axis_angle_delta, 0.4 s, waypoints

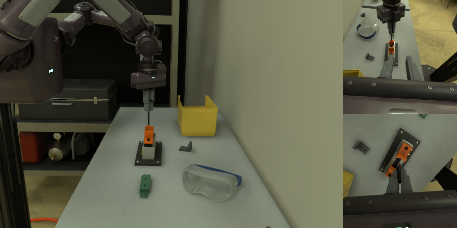R 464 -50 183, 0 0 -100, -82 -57 0, 4. L 442 207 311, -8 -87 -50, -100 9 0, 24. Base. Camera 505 -1014 460, 4 95 -30, 100 -3 2

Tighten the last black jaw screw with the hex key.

right position: 0.0 -3.1 -0.9; rotation: -0.11 0.04 0.99 3.7; gripper: 0.0
left position: 0.0 0.0 0.1; rotation: 0.34 -0.45 0.82 0.3
base: 0.0 0.1 0.0
